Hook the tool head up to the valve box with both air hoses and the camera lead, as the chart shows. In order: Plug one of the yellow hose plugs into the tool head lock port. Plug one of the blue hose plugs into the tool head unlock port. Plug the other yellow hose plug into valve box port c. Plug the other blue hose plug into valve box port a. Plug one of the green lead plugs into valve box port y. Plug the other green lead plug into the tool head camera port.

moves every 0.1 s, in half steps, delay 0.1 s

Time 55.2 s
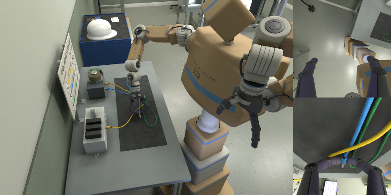C541 R485737482511585448598497518009t500491630i500516630e491640558 L567624359500600500454500589126t500575646i500426647e623562358

R484464419500554502500
R476472425500562502500
R473478431500564500500t500509494i500485492
R473480435500564500500t500511493i500482490
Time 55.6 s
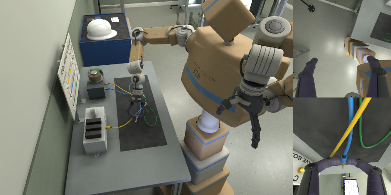C541 R481730465491585448598498480008t500491630i500516630e487641550 L567624359500600500454500589126t500575646i500426647e623562358

R473480433500566502500t500509494i500485492
R473480433500566502500t500511493i500482490e474506383
R471480431502566502500t500513491i500480488
R469480431502566502500t500514490i500478486
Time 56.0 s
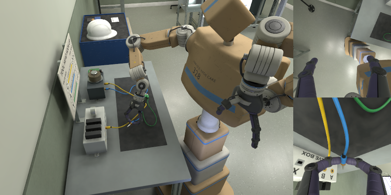C541 R474726451468585458578498438008t500491630i500515630e482644531 L567624359500600500454500589126t500575646i500426647e623562358

R469480431502566502500t500516489i500476484
R469482431502566502500t500516488i500475483
R467498437502560502500
R463516446504552502500
